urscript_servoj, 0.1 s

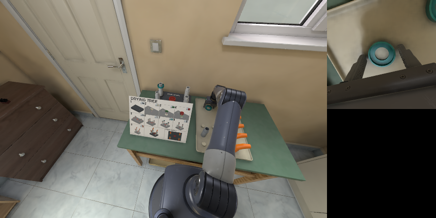R joints 12 76 40 2 56 -14, 714 -131 23, 14 0 -99, 1 -100 0, 72. Torso joints 508. Base. Head 10 51. Camera 17 166 769, 63 11 -77, 17 -99 0
servoj([0.2088, 1.3303, 0.6953, 0.0384, 0.9780, -0.2362])
rq_move(88)
set_torso([0.508])
set_base([0.000, 0.000, 0.0000])
set_head([0.1687, 0.8825])

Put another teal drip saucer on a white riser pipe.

servoj([0.2089, 1.3350, 0.6946, 0.0385, 0.9741, -0.2366])
